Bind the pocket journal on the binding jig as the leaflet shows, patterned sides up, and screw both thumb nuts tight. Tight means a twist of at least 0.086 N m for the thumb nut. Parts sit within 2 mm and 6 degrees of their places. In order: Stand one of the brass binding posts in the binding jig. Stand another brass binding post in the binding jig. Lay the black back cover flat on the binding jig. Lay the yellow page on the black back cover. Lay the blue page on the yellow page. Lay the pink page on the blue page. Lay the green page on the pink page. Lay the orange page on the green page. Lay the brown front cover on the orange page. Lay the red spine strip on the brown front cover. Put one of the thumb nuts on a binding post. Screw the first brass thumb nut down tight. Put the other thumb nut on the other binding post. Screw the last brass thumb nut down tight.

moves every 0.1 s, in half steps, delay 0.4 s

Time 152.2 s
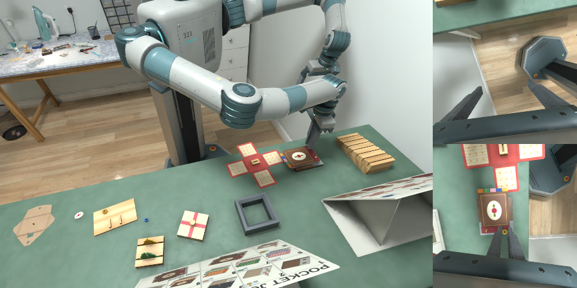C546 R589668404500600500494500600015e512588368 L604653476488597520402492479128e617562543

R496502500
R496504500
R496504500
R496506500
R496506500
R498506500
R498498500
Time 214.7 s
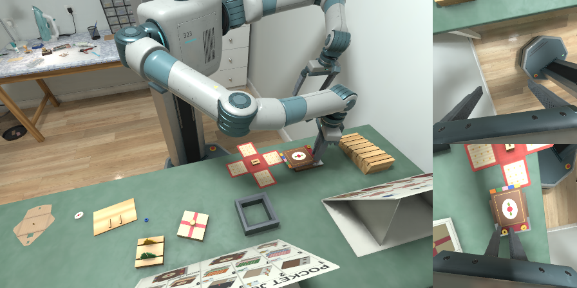C546 R592669391500600500509500600021e510594367 L604653476488597520402492479128e617562543

R496498500500524500500
R498498500500566500500
R498498502500606500500
R498498502500628500500e502516508
R498498500500636498500
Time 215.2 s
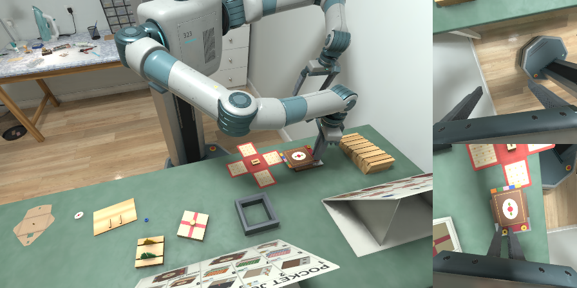C546 R592669391500600500509500600015e510594367 L604653476488597520402492479128e617562543

R498498500500638498500
R498498500500640500500
R498498500500640500500
R496498500500640500500
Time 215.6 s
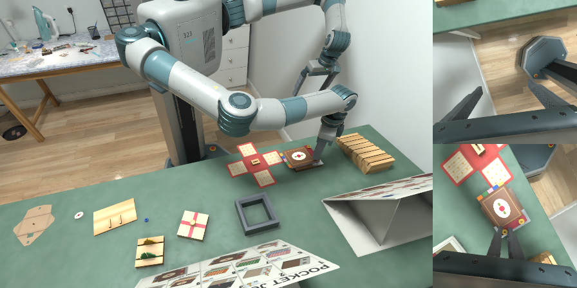C546 R592669391500600500560500580015e510595367 L604653476488597520402492479128e617562543

R496498500500640500500e502522510
R496498500500640500500
R496498500500640500500
R496498500500640500500
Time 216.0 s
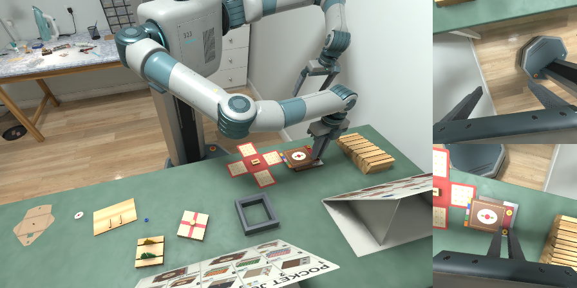C546 R593669391500600500599500514015e510597368 L604653476488597520402492479128e617562543

R496498500500640500500
R496498500500640500500
R496498500500640500500
R496498500500640500500e502524514
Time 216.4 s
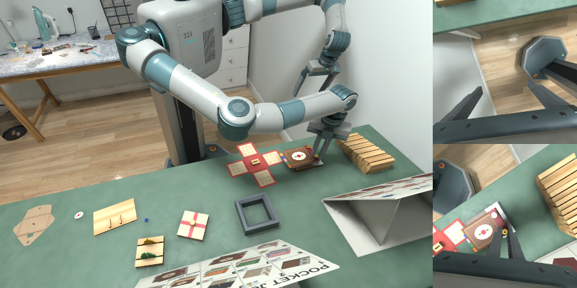C546 R593669391500600500580500440015e510600369 L604653476488597520402492479128e617562543

R496498500500640500500
R496498500500640500500
R496498500498640500500
R496498500498640500500
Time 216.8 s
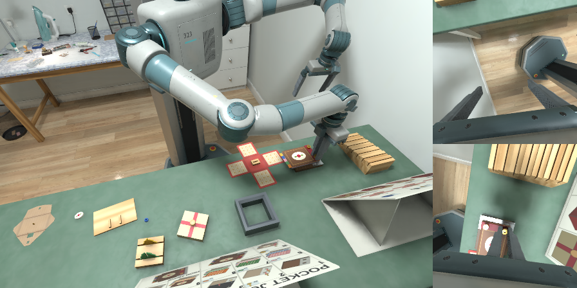C546 R592670391499600500514500401014e510603370 L604653476488597520402492479128e617562543

R496498500500640500500
R496498500500640500500
R496498500500640500500e502528520
R494498500500640502500
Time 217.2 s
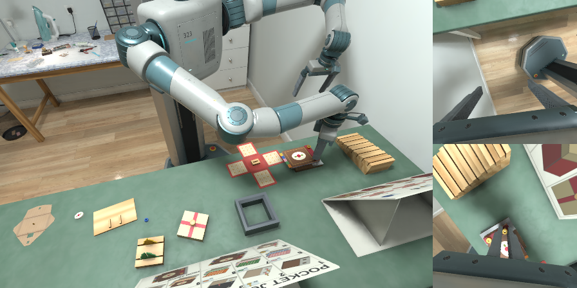C546 R592670391500600500440500420014e510607371 L604653476488597520402492479128e617562543

R494498500500640502500
R496498500500640502500
R496498502500640500500
R496500502500616500500
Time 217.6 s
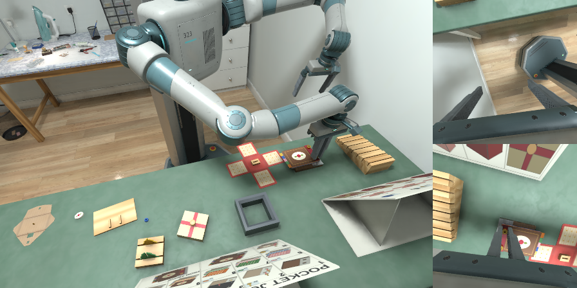C546 R593670391500600501401500486014e509611373 L604653476488597520402492479128e617562543

R496498502500574500500
hold
R496498500500512502500
hold
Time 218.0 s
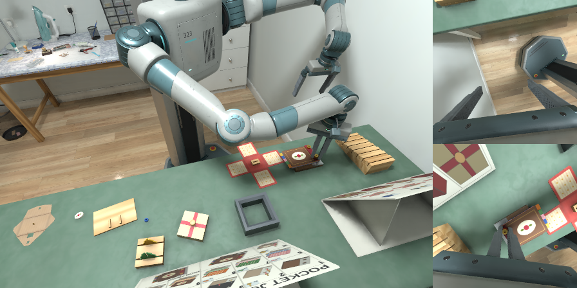C546 R592670391500600501420500560014e509616376 L604653476488597520402492479128e617562543

hold
R496498500500500500514
R496498502500500500507
hold
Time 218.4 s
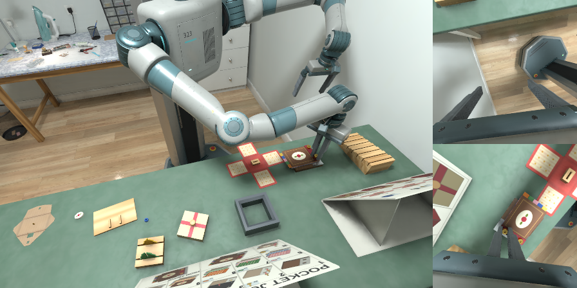C546 R592670391500600500436500577014e509616376 L604653476488597520402492479128e617562543

hold
R498498500500492500500
R498498500500456500500
R498498500500414500500
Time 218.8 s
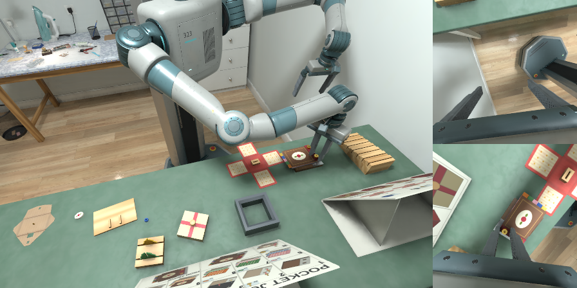C546 R592670391500600500436500577021e509616376 L604653476488597520402492479128e617562543

R496498498500382500500
R496496498500366500500
R498496498502362498500e504476488
R498498500502360500500
